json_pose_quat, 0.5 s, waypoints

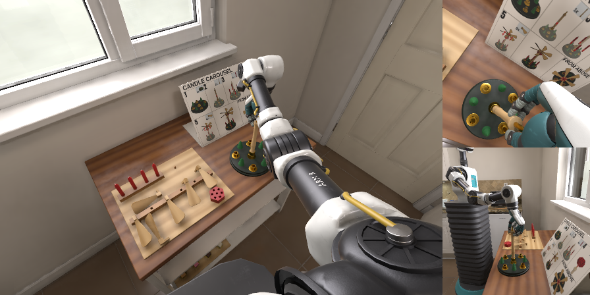R 539 -449 1001, -47 -2 -88, 88 3 -47, 18, tips 14 31 125, 24 64 126, 6 64 125, -10 42 56, -22 41 51. Base. Head -28 49. Camera 62 -42 1560, 58 -31 -75, -47 -88 0
{"arm": {"position": [0.539, -0.449, 1.001], "rotation": [0.168, -0.673, -0.699, 0.175], "gripper": 0.018, "thumb": [0.014, 0.031, 0.125], "index": [0.024, 0.064, 0.126], "middle": [0.006, 0.064, 0.125], "ring": [-0.010, 0.042, 0.056], "little": [-0.022, 0.041, 0.051]}, "base": [0.000, 0.000, 0.000], "head": [-0.486, 0.850]}

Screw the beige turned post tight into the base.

{"arm": {"position": [0.539, -0.448, 1.001], "rotation": [0.236, -0.943, -0.228, 0.056], "gripper": 0.003, "thumb": [0.017, 0.043, 0.121], "index": [0.023, 0.057, 0.123], "middle": [0.006, 0.061, 0.123], "ring": [-0.011, 0.043, 0.055], "little": [-0.022, 0.042, 0.051]}}
